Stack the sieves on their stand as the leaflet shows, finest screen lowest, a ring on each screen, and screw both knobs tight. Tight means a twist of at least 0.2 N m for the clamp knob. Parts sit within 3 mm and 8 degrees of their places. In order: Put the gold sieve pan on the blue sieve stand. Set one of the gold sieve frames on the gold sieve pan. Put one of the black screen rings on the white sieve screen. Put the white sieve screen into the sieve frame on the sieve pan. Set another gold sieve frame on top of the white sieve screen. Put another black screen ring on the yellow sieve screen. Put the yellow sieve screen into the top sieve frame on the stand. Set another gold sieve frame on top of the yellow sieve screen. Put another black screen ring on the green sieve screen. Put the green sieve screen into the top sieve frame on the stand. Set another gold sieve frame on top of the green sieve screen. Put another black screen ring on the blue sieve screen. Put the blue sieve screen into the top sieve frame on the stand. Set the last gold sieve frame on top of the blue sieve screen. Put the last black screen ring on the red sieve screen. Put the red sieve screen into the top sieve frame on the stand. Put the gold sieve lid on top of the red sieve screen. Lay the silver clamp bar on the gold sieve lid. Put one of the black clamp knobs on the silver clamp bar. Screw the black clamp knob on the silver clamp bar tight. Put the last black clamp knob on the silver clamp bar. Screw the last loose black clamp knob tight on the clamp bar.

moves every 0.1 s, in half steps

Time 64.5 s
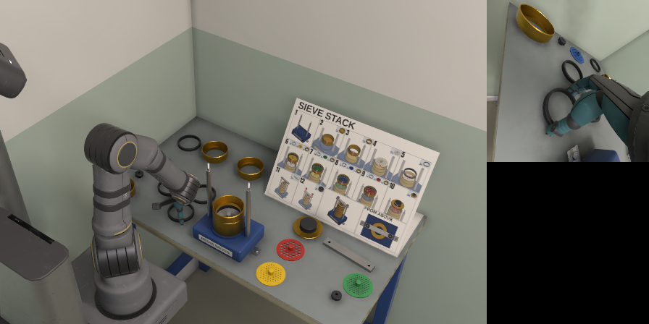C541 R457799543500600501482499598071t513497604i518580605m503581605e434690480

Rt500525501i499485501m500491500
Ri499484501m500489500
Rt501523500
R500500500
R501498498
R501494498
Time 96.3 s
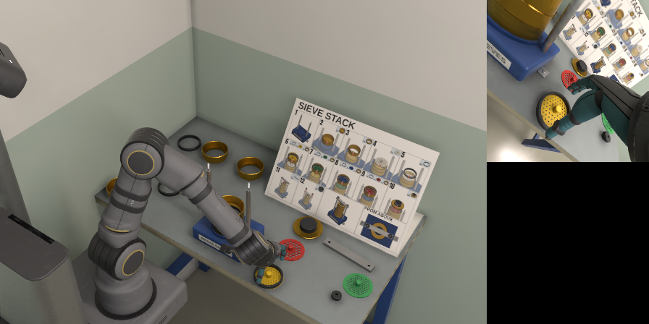C541 R518793486500600500557500582079t512495604i518586605m503587605e451693480

Rt500512501m500488500
Rt500492498i500490500m500488500
Rt500488499i500488500m500488500
Ri500488500m500488500
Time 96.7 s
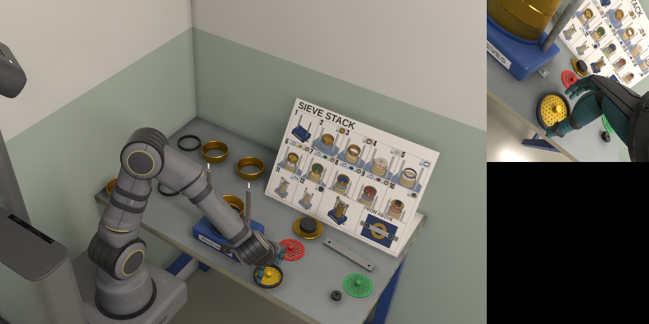C541 R519793486500600500557500582067t512492604i518572605m503572605e451693480

Rt500499500i500488500m500489500
Rt500508501i500495500m500495500
Rt500512501i500495500m500496500
Rt500513500i500498500
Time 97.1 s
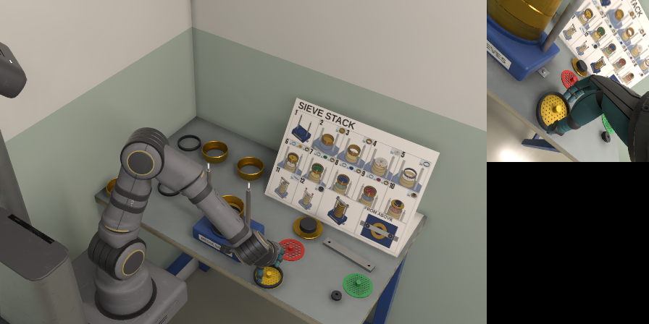C541 R518793486500600500557500582051t513500605i518564605m503564605e451693480

Rt500511500
Rt500511500
Rt500502500i500499500
Rt500505500i500496500m500498500
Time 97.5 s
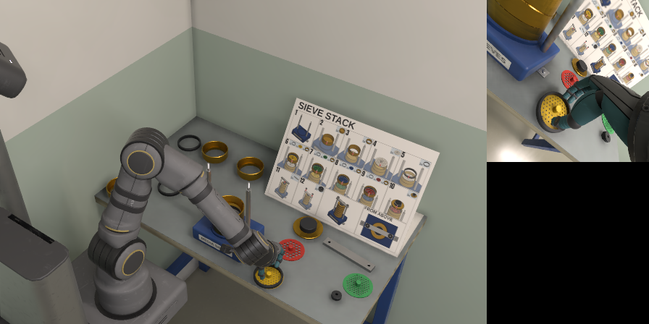C541 R518793486500600500557500582040t513510605i518562605m503562605e451693480

Rt500502500i500499500m500501500
Rt500505500i500501500m500501500
Rt500502500i500501500m500501500
Rt500509499i500495499m500497499
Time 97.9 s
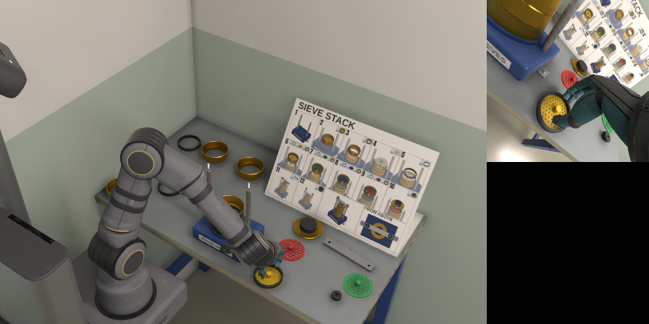C541 R518793486500600500557500582036t513513605i518562605m503563605e451693480

Rt500503500i500501500m500499500
Rm500501500
hold
Ri500501500m500501500
hold
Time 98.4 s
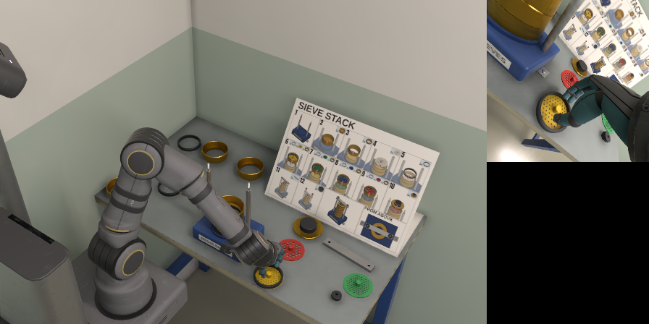C541 R518793486500600500557500582034t513516605i518562605m503563605e451693480

hold
R498500499
R497500498t500497500i500503500m500502500
Rt500492500i500508500m500508500
Rt500486500i500513500m500513500
Rt500483500i500517500m500517500
